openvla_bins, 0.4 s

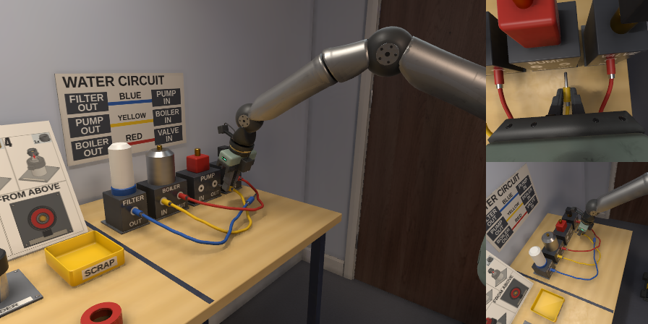R -42 70 997, -27 84 47, 66 -19 72, 14. Camera 386, 0 -97 -26

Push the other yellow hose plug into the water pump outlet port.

126 127 130 128 128 128 1
